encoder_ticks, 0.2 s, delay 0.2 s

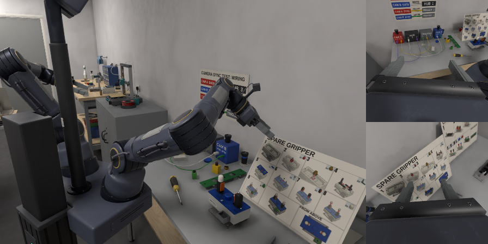R joints 103 42 116 106 75 -87 75, 381 -572 1211, 34 -69 -64, -90 -44 0, 66. L joints 25 -31 -29 113 38 86 77, 249 340 1284, 69 -58 -43, -66 -75 -6, 110. Torso joints 591. Base. Camera -446 -787 1497, 78 55 -30, 58 -81 0
3224,2525,3367,3257,2898,1056,2903,66,2334,1694,1720,3330,2476,3027,2920,110,591,0,0,2048

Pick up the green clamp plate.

3007,2530,3250,3074,2958,1096,2737,66,2334,1694,1721,3330,2476,3027,2920,110,590,0,0,2048
